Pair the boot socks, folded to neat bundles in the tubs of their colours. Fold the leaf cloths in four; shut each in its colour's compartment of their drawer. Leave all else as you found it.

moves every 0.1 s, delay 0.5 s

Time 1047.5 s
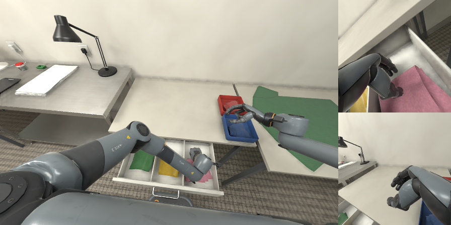C550 R578612337423564506495485599030t517524623i526570624m506570624r487540567e628548232 L543691309501599488504488401043t517483623i526423625m506423625r487460567e469590297 E506550

L500503500
L500503499
L500502499
L500503499
hold
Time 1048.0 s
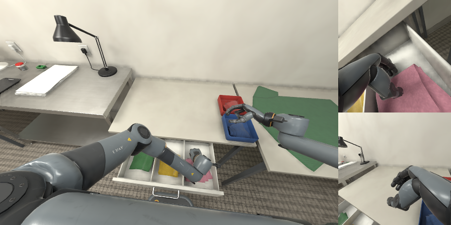C550 R578612337423564506495485599030t517524623i526570624m506570624r487540567e628548232 L543693309501599488504488401043t517483623i526423625m506423625r487460567e469591295 E506550

hold
Li500499500m500499500
hold
hold
Lt500499500m500501500
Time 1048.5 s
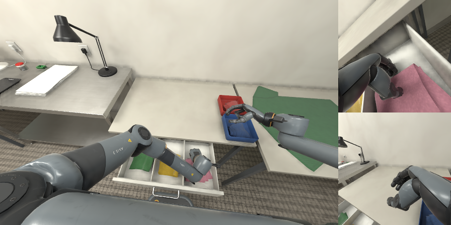C550 R578612337423564506495485599030t517524623i526570624m506570624r487540567e628548232 L543694309501599489504489401043t517483623i526424625m506424625r487460567e470592294 E506550

L500502498t500491499i500504500m500504499r500500499
Lt501483497i499507499m500508498r500500497
L500502497t502474494i499513498m500512497
Li499512498m500511498r500500497
L500501498t502482494i499512498m500511497r500500497
L500500499t501487496i499510498m500510498r500500497
L500501498t501489496i499509498m500508498r500500497
L500502498t501488496i499510498m500509498r500500497
L500502498t501487495i499512497m500510497
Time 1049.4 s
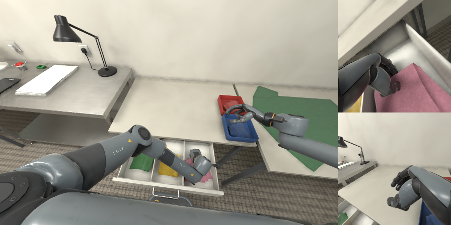C550 R578612337423564506495485599030t517524623i526570624m506570624r487540567e628548232 L543695309501599489504489401013t518463620i525433623m506434622r487460564e470592294 E506550

Lt501486494i499512496m500511496r500499498
L500503498t501484493i499514496m500511496r500499498
Lm500511495
Li499514495m500511495r500499499
L499503498t502482492i499515495m500512495
